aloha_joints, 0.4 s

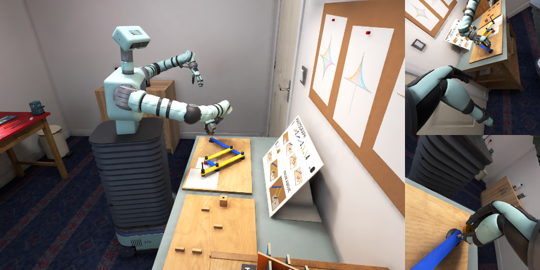R joints 77 31 -76 69 143 -90 -69, 468 -28 74, 4 3 -100, -76 65 0, 16, tips 13 24 105, 18 52 105, 3 52 105. L joints 20 84 5 106 139 -93 -9, 420 369 273, 0 0 -100, -50 87 0, 81, tips 13 10 103, 18 -89 104, 3 -90 105. Torso joints 249. Base. Camera 344 -1304 734, 5 88 -46, 100 -8 -5
[0.343, 1.475, 0.084, 1.857, 2.427, -1.616, -0.156, 1.00, 0.013, 0.010, 0.103, 0.018, -0.089, 0.104, 0.003, -0.090, 0.105, 1.347, 0.540, -1.319, 1.203, 2.504, -1.573, -1.210, 0.20, 0.013, 0.024, 0.105, 0.018, 0.052, 0.105, 0.003, 0.052, 0.105, 0.249, 0.000, 0.000, 0.000]

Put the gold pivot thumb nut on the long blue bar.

[0.342, 1.475, 0.085, 1.857, 2.428, -1.616, -0.156, 1.00, 0.013, 0.010, 0.103, 0.018, -0.089, 0.104, 0.003, -0.089, 0.105, 1.332, 0.516, -1.314, 1.136, 2.524, -1.603, -1.244, 0.02, 0.012, 0.038, 0.101, 0.018, 0.046, 0.103, 0.004, 0.043, 0.101, 0.249, 0.000, 0.000, 0.000]
